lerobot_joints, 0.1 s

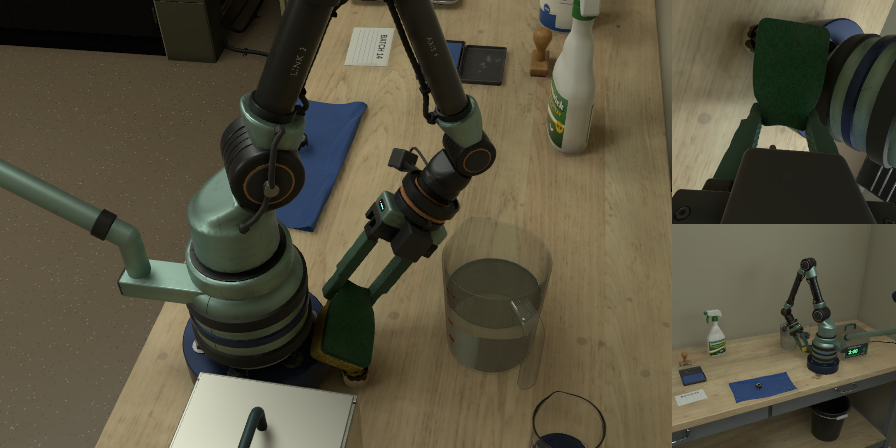R joints 62 18 144 56 97, 54 -104 71, -28 54 -79, -26 75 61, 39. Camera -598 -287 825, 70 21 -69, 22 -97 -7
{"j1.pos": 62.4, "j2.pos": 17.7, "j3.pos": 143.7, "j4.pos": 56.3, "j5.pos": 96.8, "grip.pos": 49}

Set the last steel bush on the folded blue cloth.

{"j1.pos": 61.6, "j2.pos": 20.8, "j3.pos": 142.3, "j4.pos": 56.8, "j5.pos": 94.3, "grip.pos": 46}
